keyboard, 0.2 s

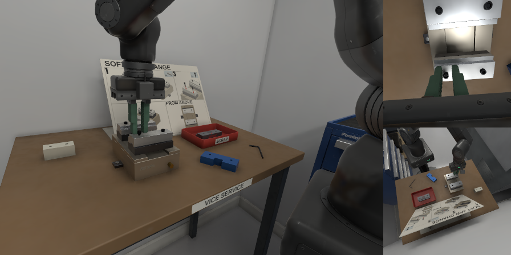R -116 152 437, 0 100 0, 80 0 60, 15. Camera 265, 2 31 95, 100 -7 0

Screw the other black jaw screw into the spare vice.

> a6 s1 x1
